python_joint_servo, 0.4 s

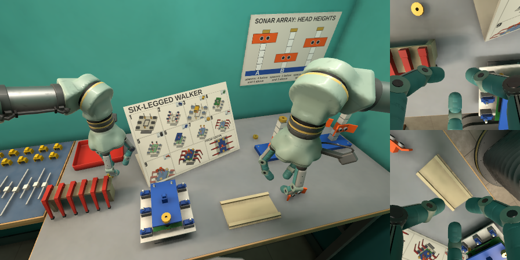R joints 107 65 -92 134 -115 116 100, 345 -289 224, 0 0 -100, -34 94 0, 30, tips 0 -23 146, 20 12 147, -20 11 147. L joints 107 23 -115 86 -98 87 -34, 547 119 156, -1 0 -100, 41 -91 0, 31, tips 0 23 146, 21 -11 147, -20 -11 146. Torso joints 355. Base. Head -13 38. Camera 110 -21 602, 76 -18 -62, -23 -97 0
right.servo_j([1.870, 1.137, -1.606, 2.333, -1.999, 2.027, 1.750])
right.gripper.move(0.030)
right.move_thumb(0.000, -0.023, 0.146)
right.move_index(0.020, 0.012, 0.147)
right.move_middle(-0.020, 0.011, 0.147)
left.servo_j([1.859, 0.396, -2.006, 1.509, -1.716, 1.522, -0.585])
left.gripper.move(0.031)
left.move_thumb(0.000, 0.023, 0.146)
left.move_index(0.021, -0.011, 0.147)
left.move_middle(-0.020, -0.011, 0.146)
torso.move(0.355)
base.move(0.000, 0.000, 0.000)
head.move(-0.231, 0.663)

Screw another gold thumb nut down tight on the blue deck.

right.move_index(0.021, 0.012, 0.146)
left.servo_j([1.783, 0.375, -2.011, 1.177, -1.706, 1.577, -0.071])
left.move_index(0.020, -0.012, 0.147)
left.move_middle(-0.020, -0.012, 0.147)
head.move(-0.233, 0.663)
